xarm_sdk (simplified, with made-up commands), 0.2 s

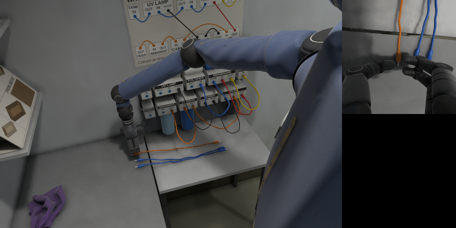R 891 -418 808, -5 5 -100, -63 77 7, 17, tips 0 -21 158, 15 19 160, -15 19 160. Base. Camera 152 473 1883, 38 -70 -61, -91 -41 -9
arm.set_servo_cartesian([890.7, -418.5, 808.4, 175.9, -0.2, -140.8])
arm.set_gripper_position(95)
arm.move_thumb(0.0, -20.5, 158.3)
arm.move_index(15.2, 19.1, 159.9)
arm.move_middle(-15.2, 19.0, 160.2)
base.move(0.0, 0.0, 0.0)

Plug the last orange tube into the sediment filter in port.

arm.set_servo_cartesian([882.5, -423.0, 780.7, 177.0, -0.1, -139.3])
arm.set_gripper_position(97)
arm.move_index(15.2, 19.3, 159.9)
arm.move_middle(-15.2, 18.8, 160.2)
